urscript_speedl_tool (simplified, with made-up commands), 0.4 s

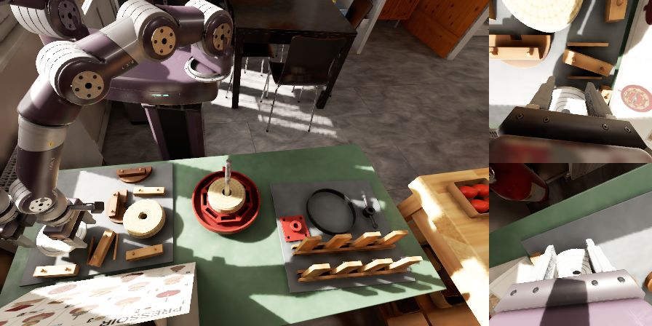R -525 691 244, -1 100 -1, 0 1 100, 58. L -396 694 248, 2 100 1, 1 1 -100, 58. Base. Camera 760, 7 80 60, 100 -9 0

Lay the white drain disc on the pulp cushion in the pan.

right: speedl(in_tool([-0.133, 0.022, -0.085, 0.00, 0.00, -0.15]), a=5)
right: rq_move(103)
left: speedl(in_tool([0.135, -0.041, -0.081, 0.00, -0.02, -0.13]), a=5)
left: rq_move(103)
set_base([0.000, 0.000, 0.000])
